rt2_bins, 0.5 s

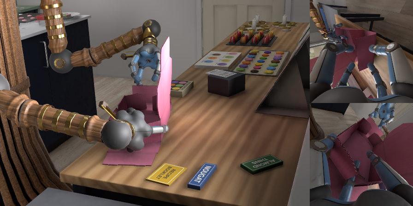R 634 -131 840, -23 91 -33, 97 24 0, 171, tips 0 -101 180, 32 6 190, 0 90 182, -20 0 187. L 542 170 897, 24 -76 -60, -75 24 -61, 70, tips 0 45 179, 45 0 179, 0 -45 178, -44 0 179. Base. Camera 1238 -1339 1411, -38 86 -34, 92 39 -5

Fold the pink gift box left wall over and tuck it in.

0 128 128 128 128 128 128 51 128 128 128 128 128 128 128 128 128 128 128 128 127 132 111 111 123 126 163 128 128 128 128 128 128 128 128 128 128 128 128 128 128 128
